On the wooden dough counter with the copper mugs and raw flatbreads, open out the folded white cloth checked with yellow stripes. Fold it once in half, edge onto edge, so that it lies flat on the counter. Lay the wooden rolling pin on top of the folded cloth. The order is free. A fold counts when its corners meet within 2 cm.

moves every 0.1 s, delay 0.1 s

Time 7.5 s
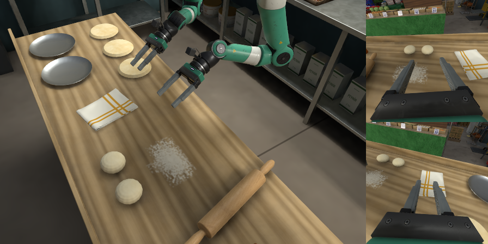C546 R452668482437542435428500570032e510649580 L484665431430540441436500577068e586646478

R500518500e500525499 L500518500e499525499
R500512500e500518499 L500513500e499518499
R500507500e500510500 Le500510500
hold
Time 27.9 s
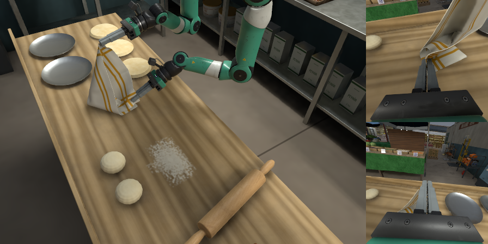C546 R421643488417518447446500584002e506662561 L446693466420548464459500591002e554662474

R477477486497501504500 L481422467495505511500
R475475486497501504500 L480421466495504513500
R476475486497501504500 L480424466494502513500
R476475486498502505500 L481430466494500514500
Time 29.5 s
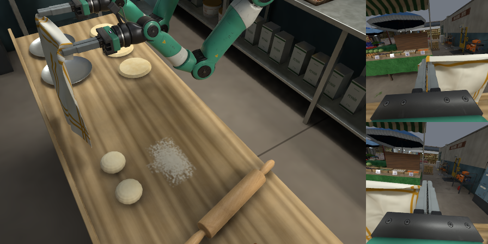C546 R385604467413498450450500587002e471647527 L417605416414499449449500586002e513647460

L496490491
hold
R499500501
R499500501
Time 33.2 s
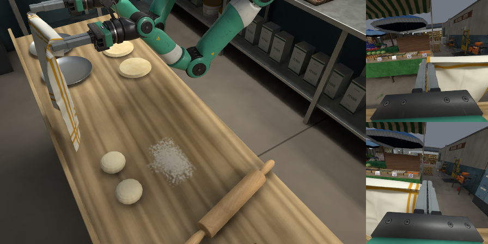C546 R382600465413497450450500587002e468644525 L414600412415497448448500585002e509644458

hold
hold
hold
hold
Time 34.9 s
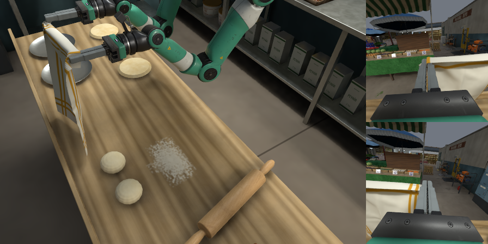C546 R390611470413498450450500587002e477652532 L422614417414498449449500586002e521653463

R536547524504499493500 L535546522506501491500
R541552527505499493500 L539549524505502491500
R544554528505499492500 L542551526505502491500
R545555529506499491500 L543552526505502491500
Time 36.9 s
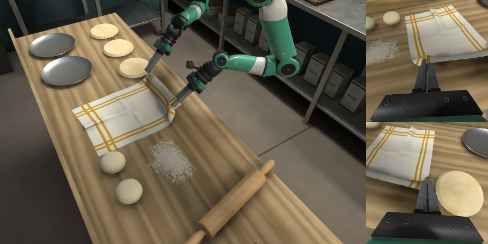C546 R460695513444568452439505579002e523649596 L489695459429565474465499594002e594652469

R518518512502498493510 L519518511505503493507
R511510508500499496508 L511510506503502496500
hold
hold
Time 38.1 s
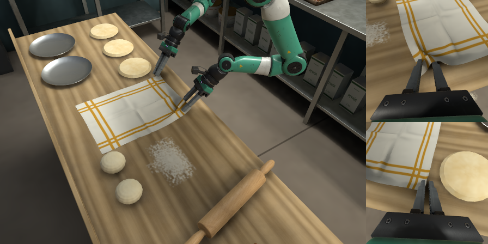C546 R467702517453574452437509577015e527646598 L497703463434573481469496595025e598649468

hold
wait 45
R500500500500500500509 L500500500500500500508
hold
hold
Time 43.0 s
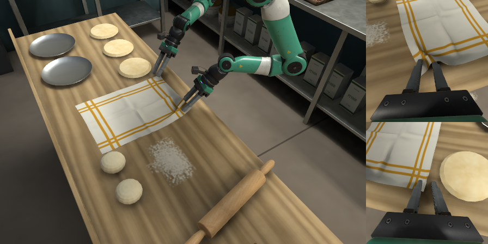C546 R467702517453574452437509577025e527646599 L497703463434573481469496595031e598649468

hold
R500499500 L500499500
R502495501 L501495501501500500500
R504489502499499499500 L503489502502500501500
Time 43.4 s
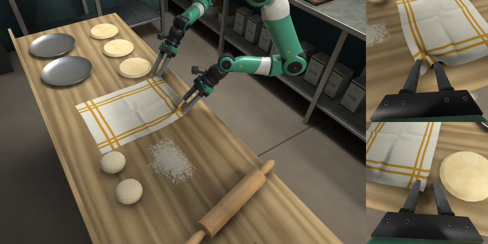C546 R467702517453574452437509577034e527646599 L497702463434573481469496595033e598649468

R506482503498499498500 L506481504503501503500
R507477504 L508476505504501504500
R508477504497500498500 L508477505504501503500
R506481504497500498500 L505481504503500503500
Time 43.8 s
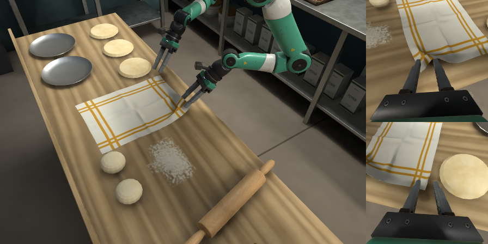C546 R470696518455574451436512576034e529644600 L499696464432572485470492595033e601647469

R503488503 L503488502502500502500
L502495501
hold
hold
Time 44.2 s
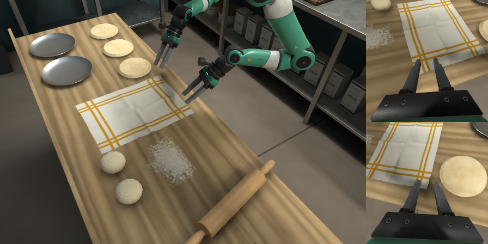C546 R471692519456574449437515576034e533642600 L501692465431571486470489595033e604645470

hold
R493497494499501503500 L493497495499499501500
R485493488498501506497 L484493490497497504500
R471488478497502511500 L470487481494494507500
R460484470496503514500 L460483473491493509497
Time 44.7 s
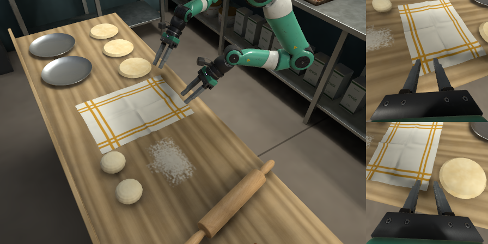C546 R469691518453572449437513576034e531643600 L498691464430569485469489595033e603646471

R450481463496504517500 L451480466489492510500
R445479459496505517500 L445481462489491510500
R445482458497504516500 L444483462490492509500
R447487459498504512500 L446487464492493507500
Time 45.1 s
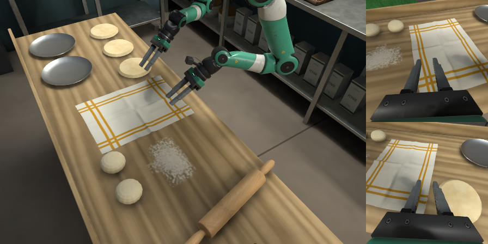C546 R453685506439560448438505579031e523652590 L483685454424559471462496592030e590654474

R450495461499503508500 L449494466495495504500
R451501462 L451501468498495501500
R451508460501501500500 L451508467500496499500
R450512459501501498500 L450513467501496498500
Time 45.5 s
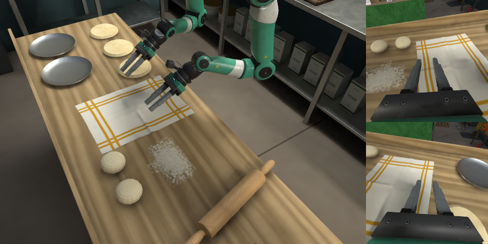C546 R435683492431552450441500581031e513660572 L464682442424552461455500589030e570660476

R451516459503501496500 L450517466502497496500
R453518460503501495500 L451518468503497495500
R458518464504501494500 L456518471504497494500
R463517469504501494500 L462517475504498494500
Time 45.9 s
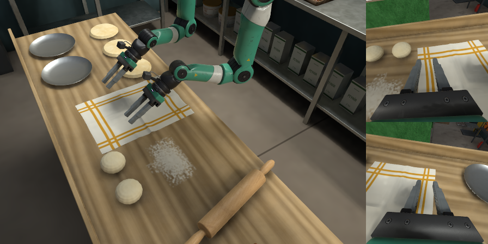C546 R418687478432555452442500582031e499662553 L447688430427555459451500587030e550662472

R472514477504500494500 L471514482503499494500
R481511484503500495500 L480510488503499496500
R490506491 L489506494
L496503498501500499500
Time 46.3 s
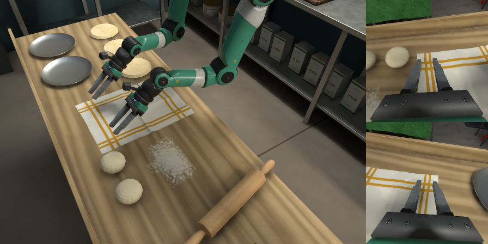C546 R406692469435561455443500582031e488658541 L435692423432561460449500586030e535659466

hold
hold
hold
R494503498501500498500 L495503496501499498500
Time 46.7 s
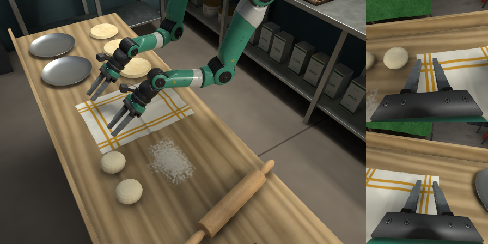C546 R405693468436562455443500582031e486658540 L434693422433562460449500586030e533658466

R487507495502501497500 L489507492502499497500
R477511490504502494500 L481511485504499494500
R471515487506502492500 L476514482505499492500
R472517487507502490500 L477516482506499490500
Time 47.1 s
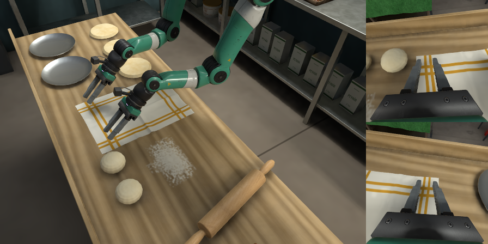C546 R400696466438567458444500583031e483656536 L430696419436566461448500586030e528656464

R476516488508501489500 L480516485506499490500
R485514493507501490500 L488515491506499491500
R492512496506501492500 L494513495505499493500
R497511498505500493500 L497511498504500494500
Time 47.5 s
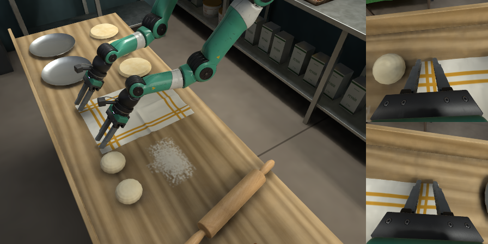C546 R392701462446577465445500584031e470646526 L423701414444576465447500585030e515648458

R499510499504500494500 L498510499504500494500
R499507499503500495500 L498507499503500495500
R499505500 L499505500502500496500
R500503500500500499497
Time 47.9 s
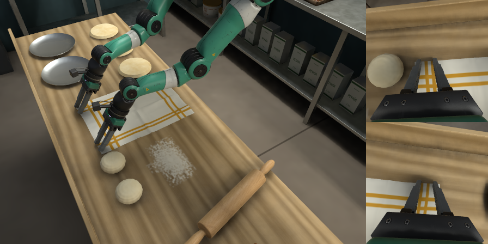C546 R392704461452582469446500584031e465641522 L422704414449580468447500585030e509643455

R501503501500500500492 L501504501501500498493
R502503500
R503503499500500500490 L500504503501501499490
R504503498500499499490 L500504505
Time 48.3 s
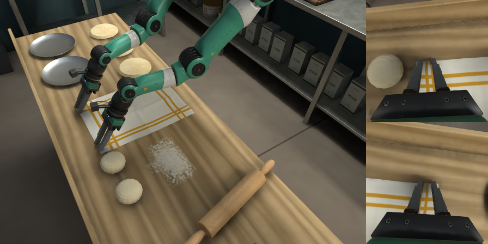C546 R392704461451582469446500584018e465640521 L422704414451581469447500585017e508642455

R505503497500499499491 L499504506501501499492
R505503496501498499500 L498504507501501499500
R505503496501499500495 L499504506500501499495
R505503496 L499504506
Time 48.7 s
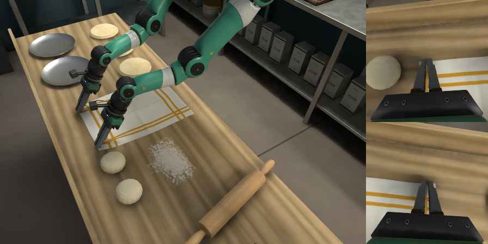C546 R392704460452582468444500583002e465640521 L420704415450582470448500585002e507641455

R504503498500499500500 L500504506500501499500
R504503499
R503503500
hold
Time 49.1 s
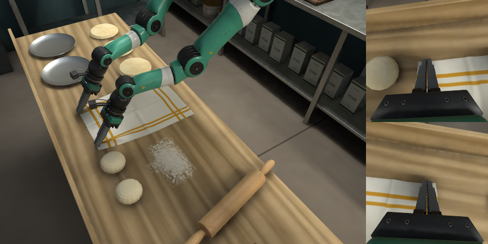C546 R393704458452581467444500583002e465639520 L420704416450581470449501586002e506641455

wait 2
R504498504497501502500 L505498503499500505500
R508491507493501504500 L510491505498499510500
R513479512487502508500 L517479507497498517500
R517468516482502511500 L522468508498498521500
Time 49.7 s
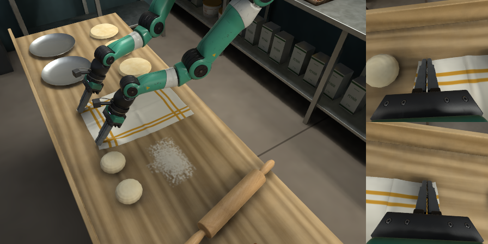C546 R395703460450579464444502583002e468643522 L422703417445578469448498586002e510645457

R521458519479502511500 L527459510499498523500
R525454522479501510500 L531455512500499522500
R527453523481500509500 L533453515500499520500
R529455523484500508500 L533454516499500518500
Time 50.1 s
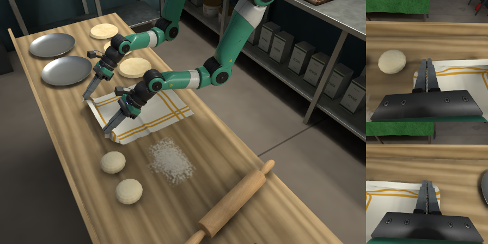C546 R402689466440562449445515582002e481656537 L431689421428561467449485585002e529656463

R531456523487499509500 L534456517498501515500
R533457523489499509500 L536458519496501513500
R536458525490498510500 L539458521495501513500
R540459527490498510500 L542459524494501513500
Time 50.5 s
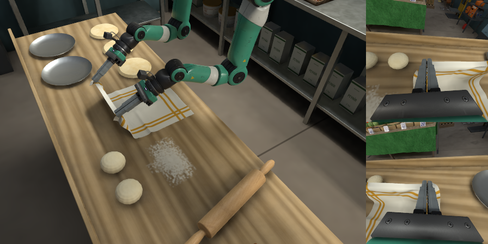C546 R414674473436547439442522578002e494661550 L443674427418547467453479586002e545661469

R542466528491498510500 L544465525495501513500
R543475529492498509500 L545475525495502511500
R543490529493497507500 L545490526496502509500
R545504530494497506500 L546504526497502507500
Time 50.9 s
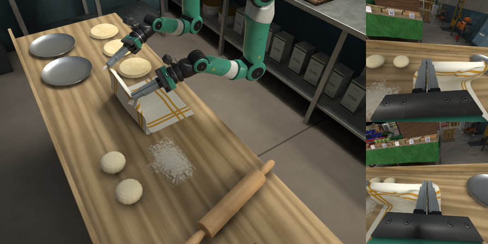C546 R428663482434533433437523574002e508662563 L457663436411533467459477588002e564661476

R546518530496496505500 L547518527498503506500
R546528530497496504500 L548527527498503505500
R543533529498495503500 L546533526498503503500
R540535527498495502500 L542534524498503502500
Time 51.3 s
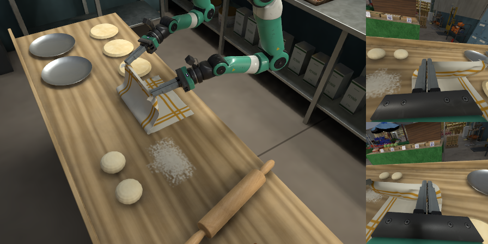C546 R444669492436526428432523569002e523656580 L473669446408526470464476590002e585655483

R535534524499496501500 L537534521499503501500
R532533522501496500500 L534533519500503499500
R530534520503496499500 L532534518501503497500
R529535520504496498500 L531535517501504496500
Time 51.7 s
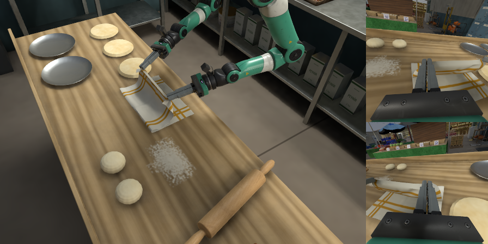C546 R457681500440525424428524565002e531649591 L486681453407525473468477592002e599648485

R528536518504495497500 L529535516501504495500e513489504
R526535517505495496500e503492511 L527534515501504494500e509491507
R523532515505495497500e505494506 L523532513501503494500e506495509
R519528513505496497500e508496502 L520528512501503494500e504497510
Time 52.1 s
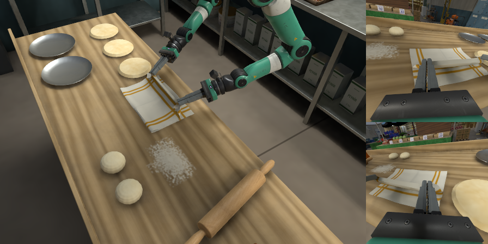C546 R466693505445530422425523562002e531645597 L495693459407530478471477593002e604644485

R515522510504497498500e508497499 L515522509501502495500e503498507
R510516507504498498510e507498498 L511515506501502496510e502498503
R506509505503499499507e506499499 L507509503500501497508e502499500
Re504499499 Le502499499
